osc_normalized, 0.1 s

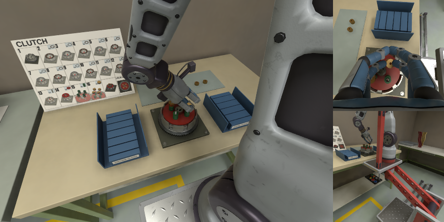R 609 -39 1005, 7 -65 -76, -99 -11 0, 0, tips 18 -3 146, 18 7 146, -18 16 146, -18 -13 144. Base. Head -19 49. Camera 287 165 1374, 62 -21 -76, -32 -95 0

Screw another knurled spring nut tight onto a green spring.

[0.004, -0.002, -0.005, 0.000, 0.000, 0.000, 1.00, 0.000, 0.000, 0.000, 0.000, 0.000, 0.000, 0.000, 0.000, 0.000, 0.000, 0.000, 0.000, 0.000, 0.000, 0.000, 0.000, 0.000]
